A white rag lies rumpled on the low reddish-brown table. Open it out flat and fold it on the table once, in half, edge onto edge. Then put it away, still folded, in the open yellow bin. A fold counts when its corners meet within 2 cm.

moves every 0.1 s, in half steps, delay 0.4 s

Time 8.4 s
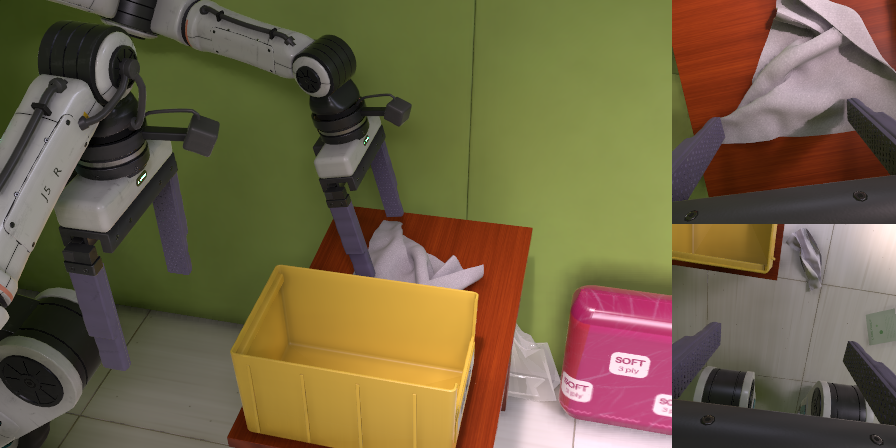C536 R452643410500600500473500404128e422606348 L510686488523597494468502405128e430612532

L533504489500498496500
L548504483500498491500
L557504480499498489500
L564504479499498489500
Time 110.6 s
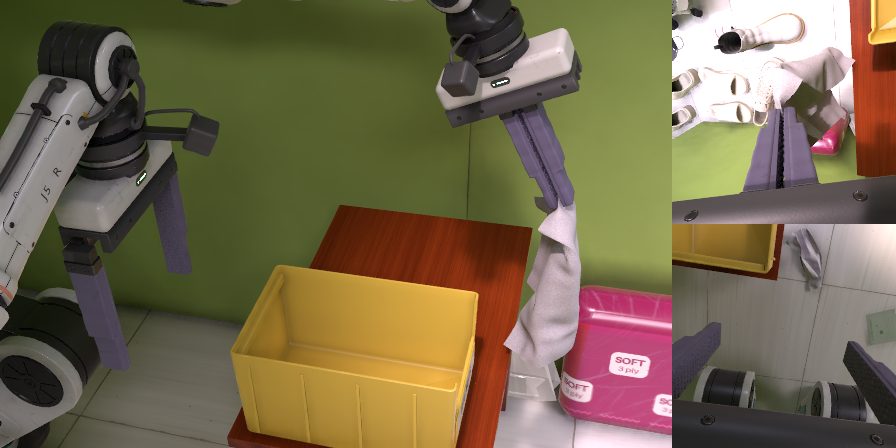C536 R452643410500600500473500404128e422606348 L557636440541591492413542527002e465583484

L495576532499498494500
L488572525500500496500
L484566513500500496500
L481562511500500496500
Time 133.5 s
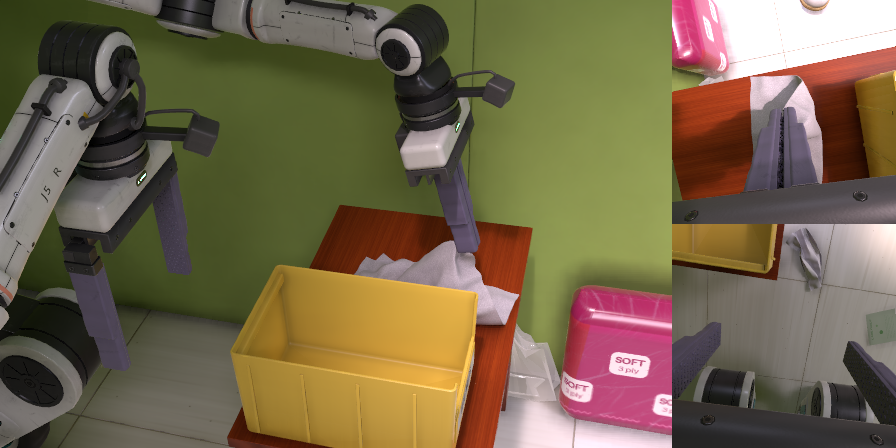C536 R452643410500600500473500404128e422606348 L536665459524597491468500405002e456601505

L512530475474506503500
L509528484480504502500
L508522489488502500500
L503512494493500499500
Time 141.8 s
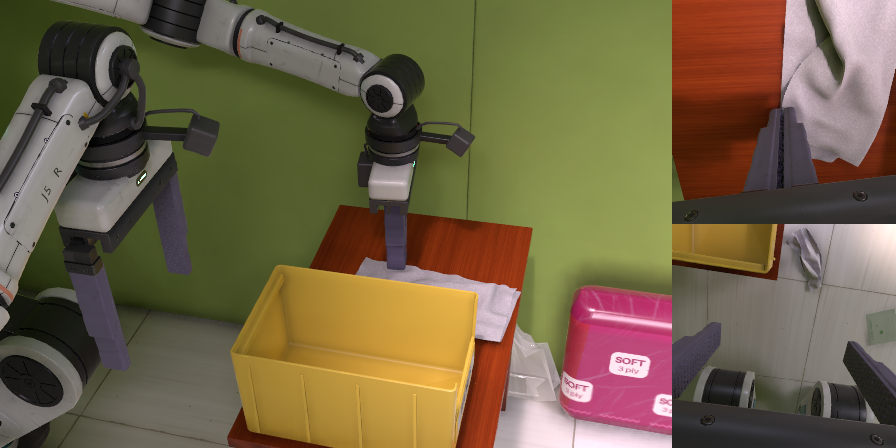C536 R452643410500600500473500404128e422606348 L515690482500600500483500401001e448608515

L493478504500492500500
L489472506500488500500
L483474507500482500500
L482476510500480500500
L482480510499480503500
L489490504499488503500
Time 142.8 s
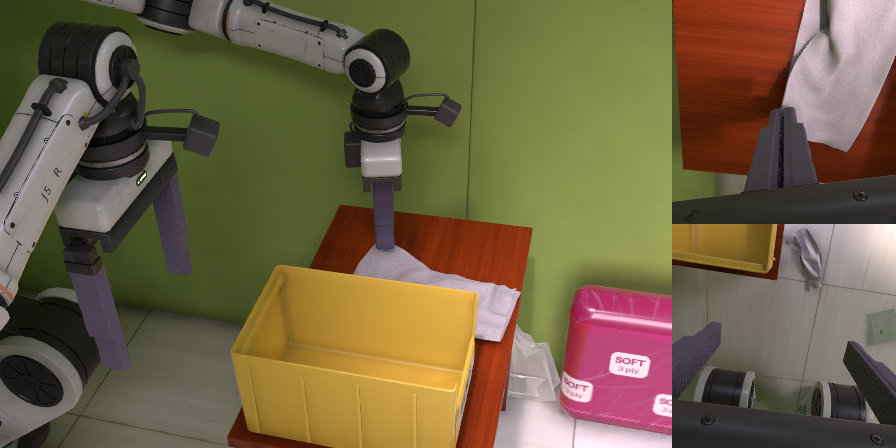C536 R452643410500600500473500404128e422606348 L510682485501600500500500400001e445606522

L489502504500490500500
L481506506500482500500
L481516506500480500500
L483524507500482500500
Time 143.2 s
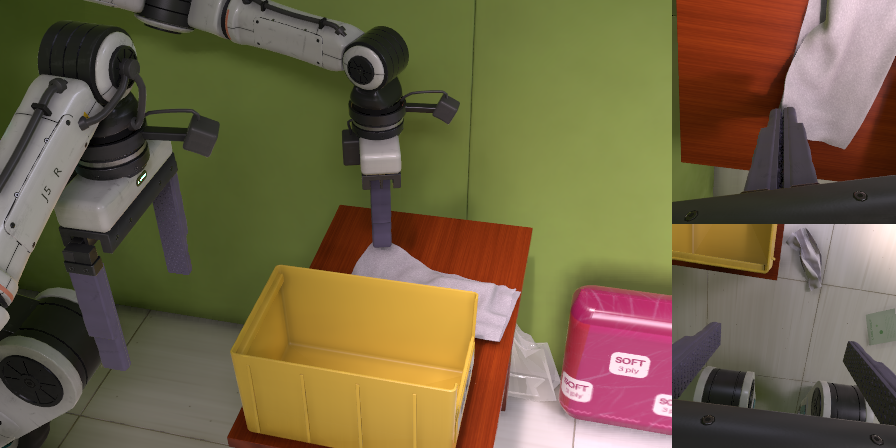C536 R452643410500600500473500404128e422606348 L510682485500600500502500400001e445606522

L489524504500488500500
L494520501500492500500
L497512499
hold
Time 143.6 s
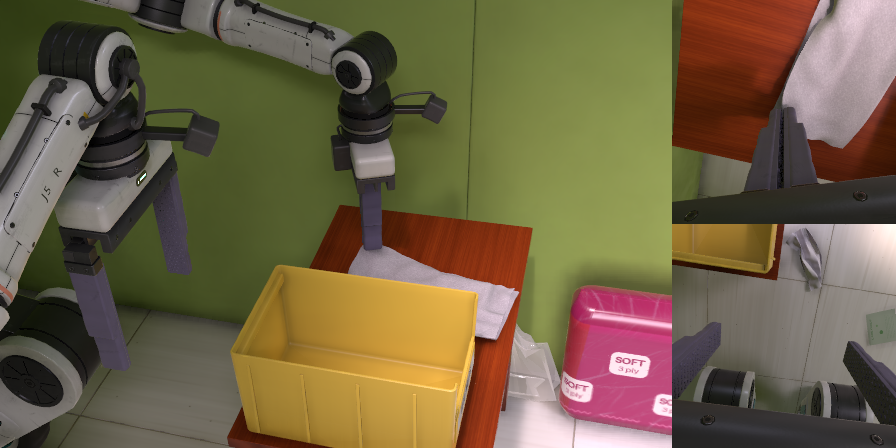C536 R452643410500600500473500404128e422606348 L506684486500600500514500401001e443607524

hold
L501502502
L500506504
L501506506
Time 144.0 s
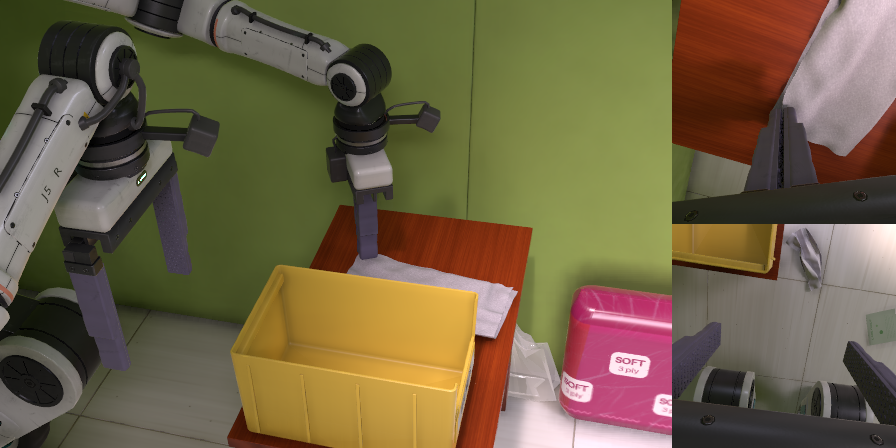C536 R452643410500600500473500404128e422606348 L505688486500600500519500402001e441609525

L501506506500500500514
L502502504500500500509
hold
hold
hold
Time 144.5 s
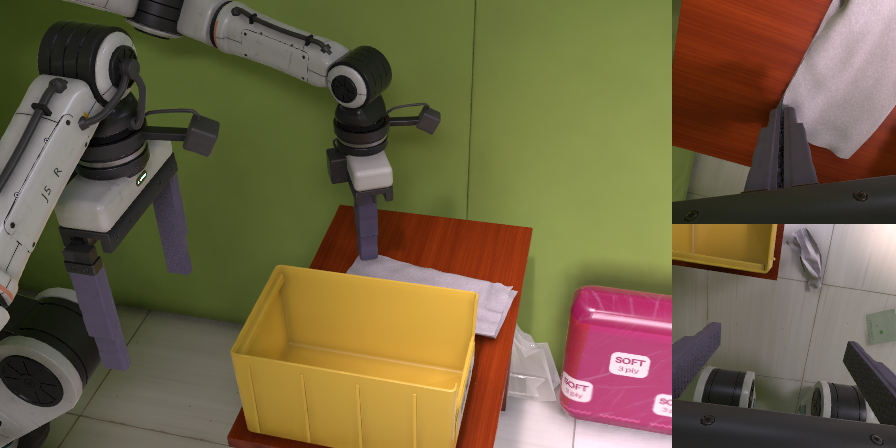C536 R452643410500600500473500404128e422606348 L505689487500600500519500402001e441609525

hold
L500500500500500500505
hold
hold
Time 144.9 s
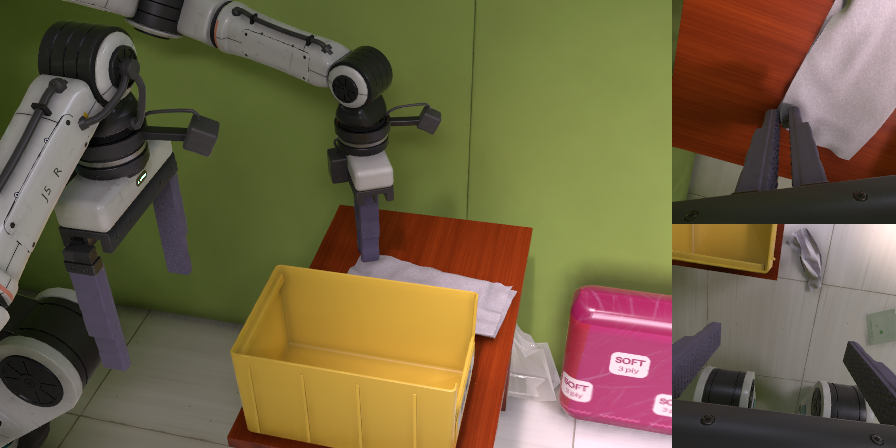C536 R452643410500600500473500404128e422606348 L505689487500600500519500402010e441609525

hold
L500498500
L500484500
L499468498500504500507e502482512
L499462494499520498500
L495466487501538497507
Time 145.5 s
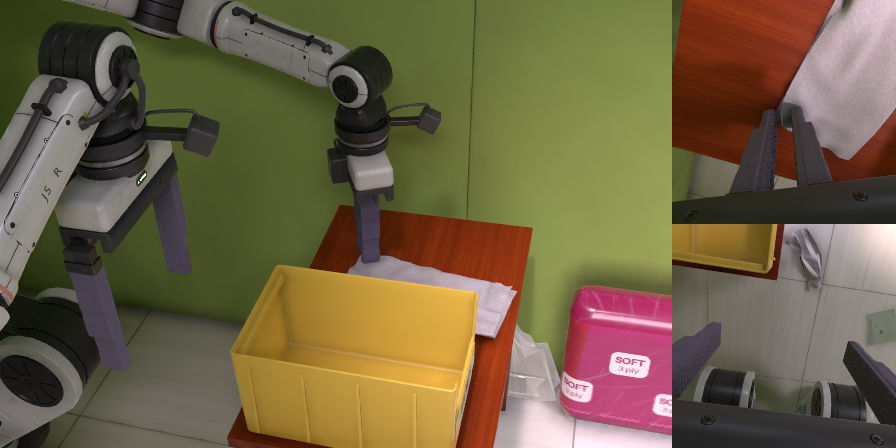C536 R452643410500600500473500404128e422606348 L505689487500600500519500402015e441609525

L493474483500554496500
L494480481500562496500
L495484482500558496500
L496488484500546496500
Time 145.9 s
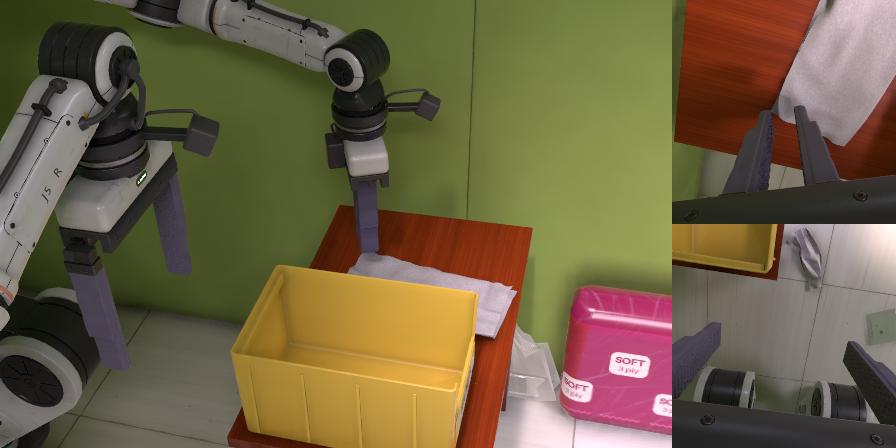C536 R452643410500600500473500404128e422606348 L505682486501600500509500400030e441606527

L498494492499524498500
L499498498500508500500
hold
hold
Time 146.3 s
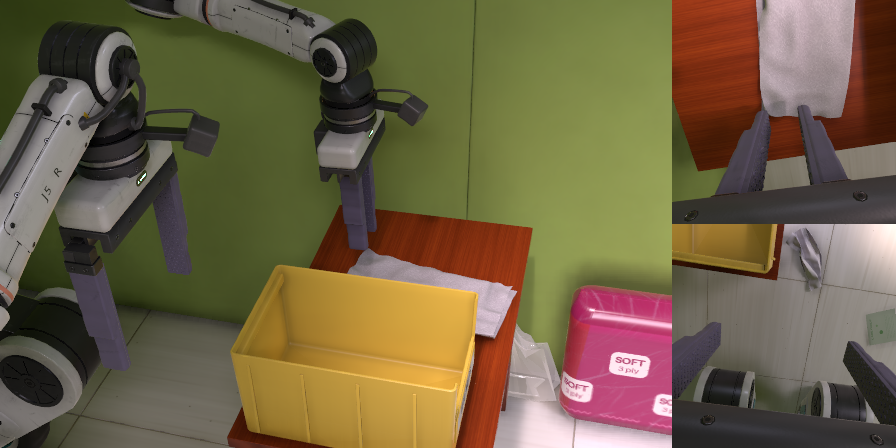C536 R452643410500600500473500404128e422606348 L504678483505600499466501406029e441604529

L504510500503480501492
L508520498505458504484
L510530497507444505500
L511534496509438504500
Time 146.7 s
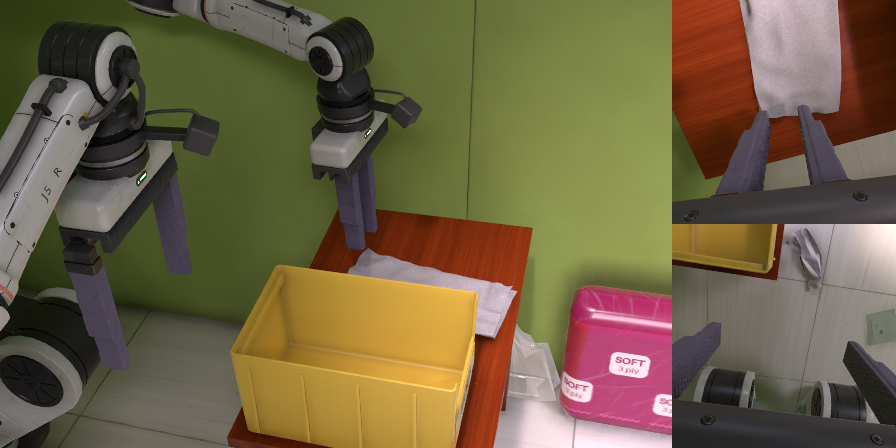C536 R452643410500600500473500404128e422606348 L503677482505600498459501409029e441603529

L510538497506450503500
L508536498504468503500
L502530499503484501500
L502522499
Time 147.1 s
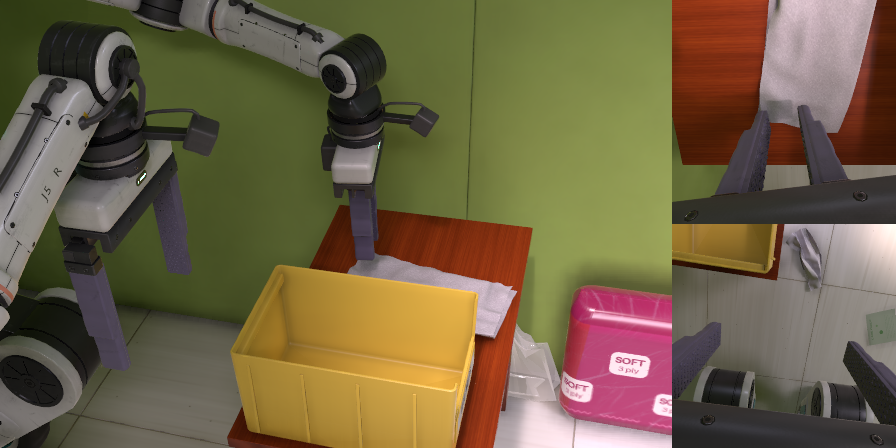C536 R452643410500600500473500404128e422606348 L505682481502600504491504401021e443606524

L500512500
hold
hold
L499502507497500499514
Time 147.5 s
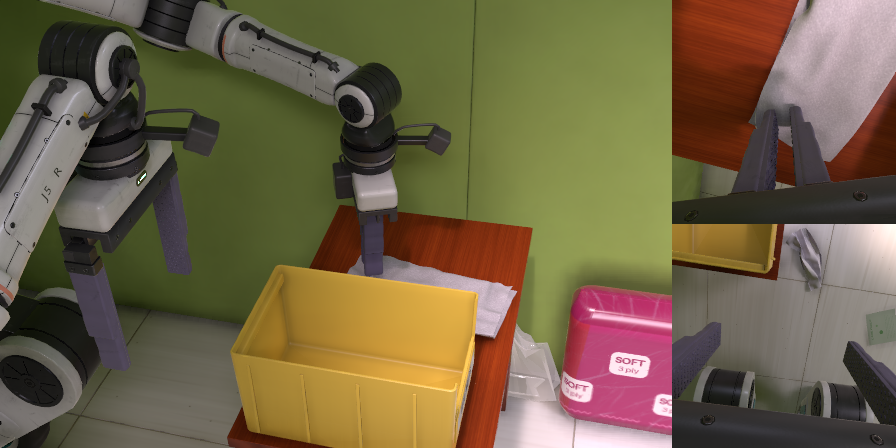C536 R452643410500600500473500404128e422606348 L506689481499600507512507401013e445610517

L499502514493500499528
L498502517493500499500
L497502515
hold
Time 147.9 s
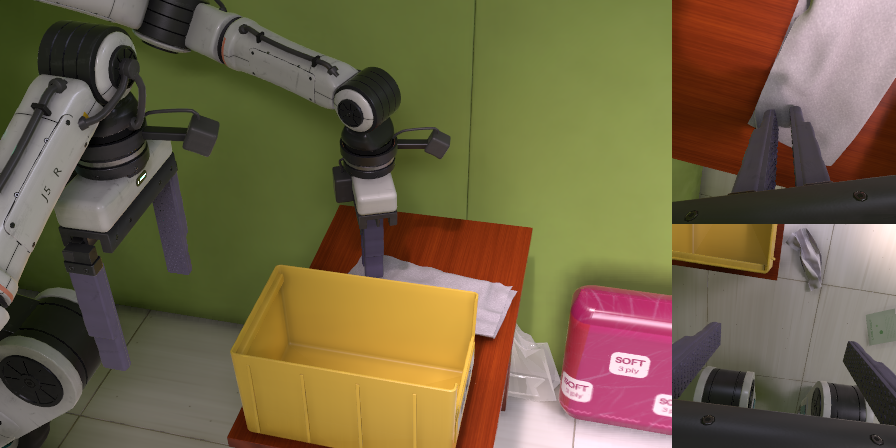C536 R452643410500600500473500404128e422606348 L506690481499600507512507401013e445611517

hold
L501502502500500500500
hold
hold
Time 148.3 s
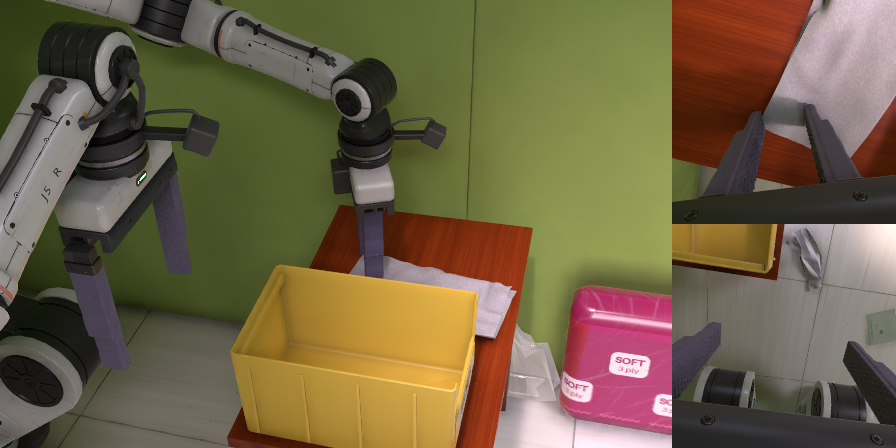C536 R452643410500600500473500404128e422606348 L506690484500600503512503401041e443610521

hold
L500492500
L500480500500504500500
L501470497500516500500
L500468496500528500500e506480511
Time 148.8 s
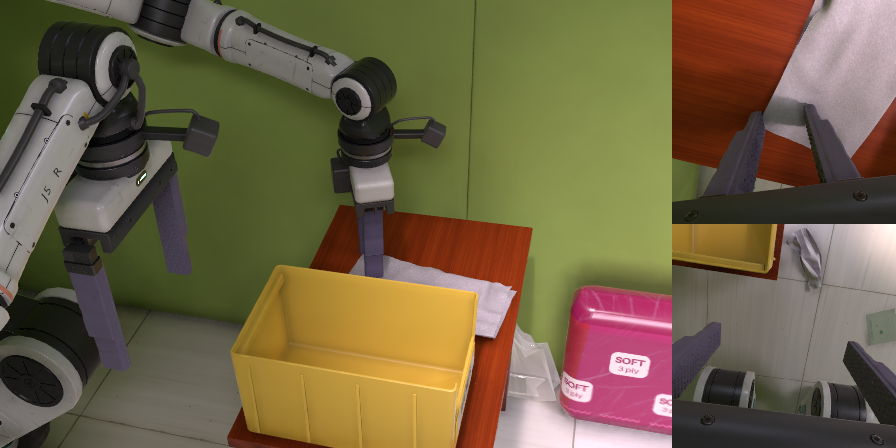C536 R452643410500600500473500404128e422606348 L506690484500600502513502401041e443610521

L499476494500546500500
L500486491500562500496
L498494492499570503500
L498496492499572503500
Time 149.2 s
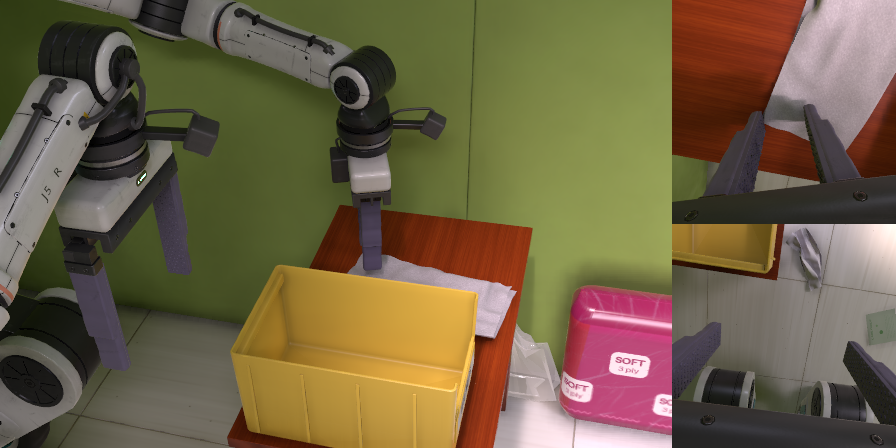C536 R452643410500600500473500404128e422606348 L506686484500600503504503400041e443609522

L500496491500574500500
L499496489500574500500
L499496489501574502500
L500496491499574503494
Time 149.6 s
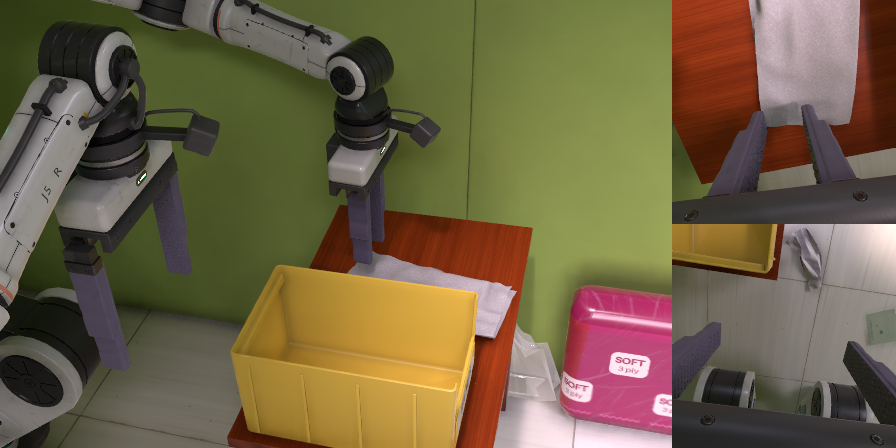C536 R452643410500600500473500404128e422606348 L506683482500600502458502409037e444606524

L498498492498574501500
L498498492500572500500
L499496489500572500500
L499496489498574501500e507486501
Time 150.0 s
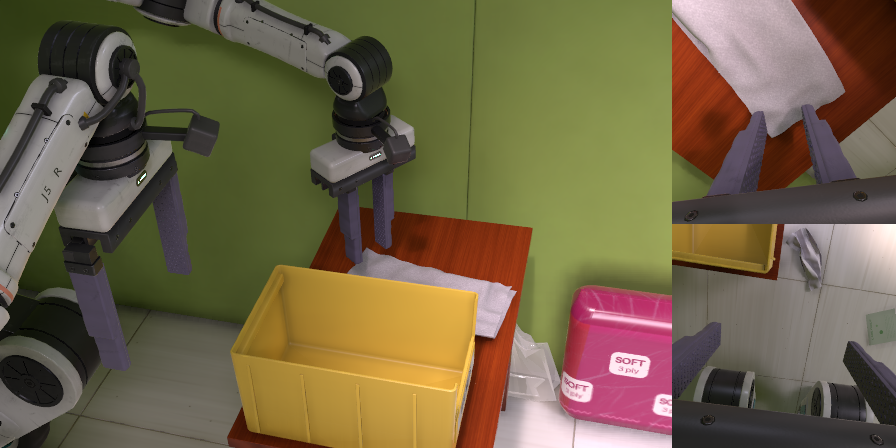C536 R452643410500600500473500404128e422606348 L506682481501600502420502440037e445604524

L500496491498570501500
L499498494500564500500
L499498494500550500500
L500498496500532500500
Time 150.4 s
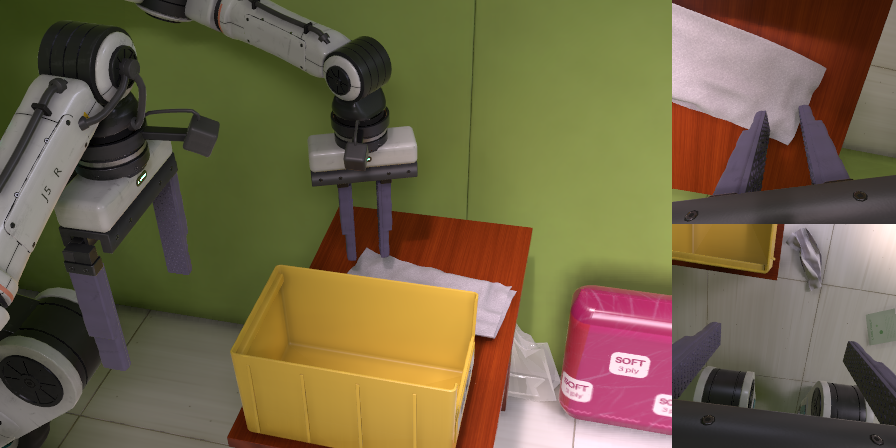C536 R452643410500600500473500404128e422606348 L505681478501600500400501500031e446603524

L499500498500516500500
L500500500
L500500500
hold
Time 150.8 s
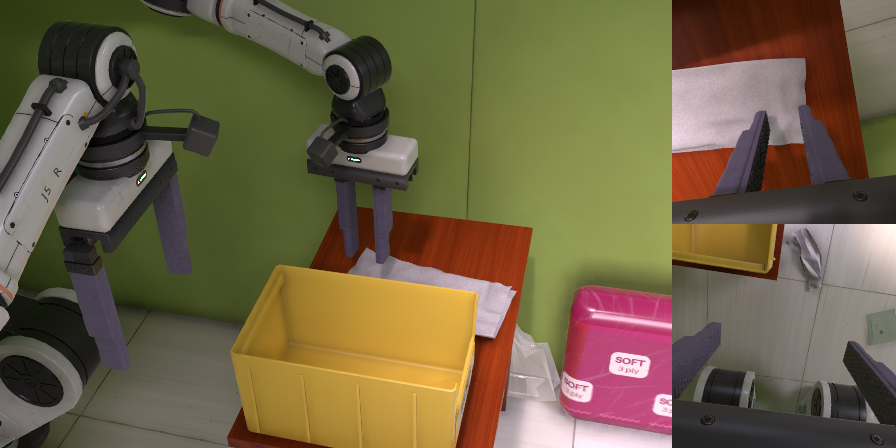C536 R452643410500600500473500404128e422606348 L505681477501600500409501542031e447601524

L500502500
L502516499500498500500
L504532500
L504542500500498500500
L505540502500498500503
L504530500500498500500
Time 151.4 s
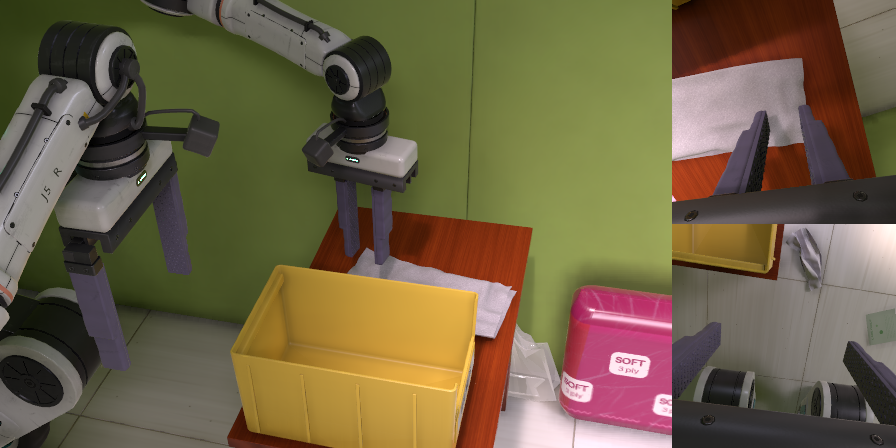C536 R452643410500600500473500404128e422606348 L505681477501600500411501546031e447601524

L500518500
hold
hold
L500506500500500500494
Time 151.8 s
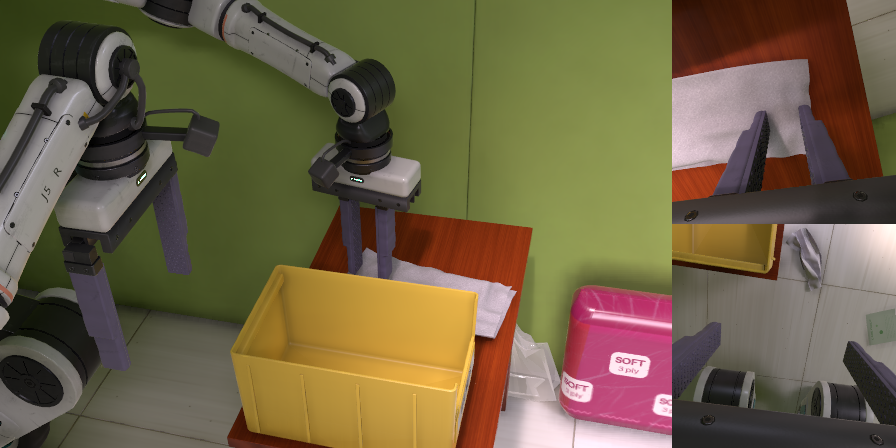C536 R452643410500600500473500404128e422606348 L506689477500600500410500544031e447604521

hold
hold
hold
hold
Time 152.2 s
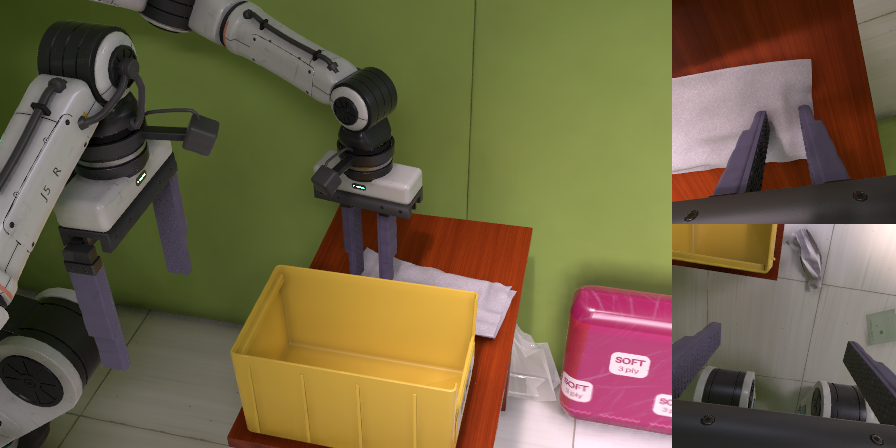C536 R452643410500600500473500404128e422606348 L506690477500600500410500544031e447605520

hold
L498506501500500500490
L498506501500500500490
hold
hold
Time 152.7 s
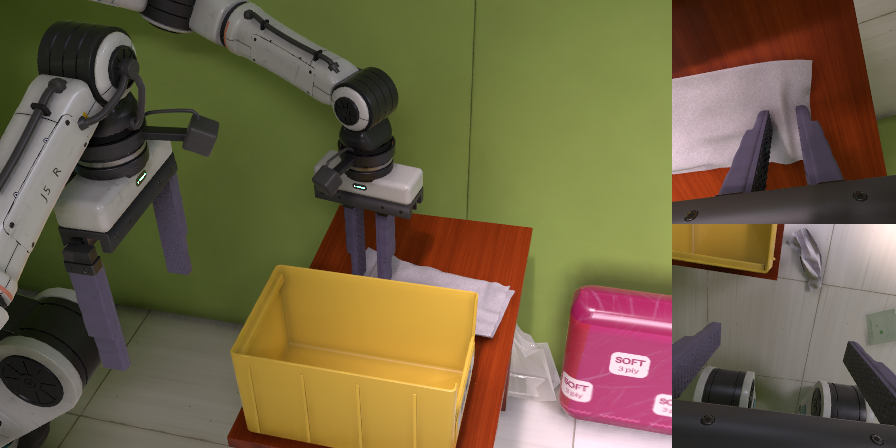C536 R452643410500600500473500404128e422606348 L506690477500600500410500544026e447605520

L500506500499500498494
hold
hold
L500506500500500500495
hold
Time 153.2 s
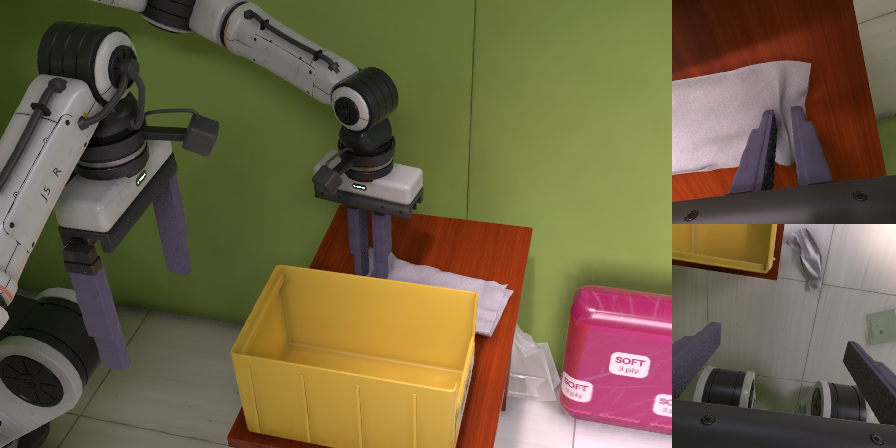C536 R452643410500600500473500404128e422606348 L506690477500600500410500544016e447605520

hold
L498502501
L498498501
hold
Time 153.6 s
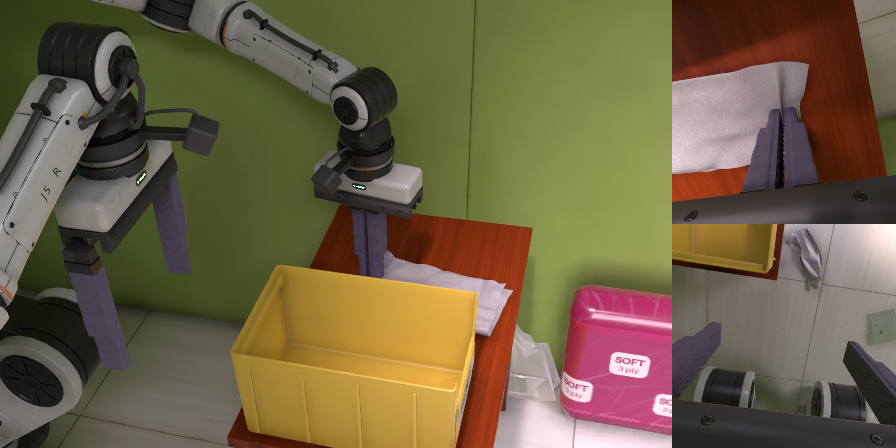C536 R452643410500600500473500404128e422606348 L506690477500600500410500544003e447605520

hold
hold
hold
L502486499
L505472497
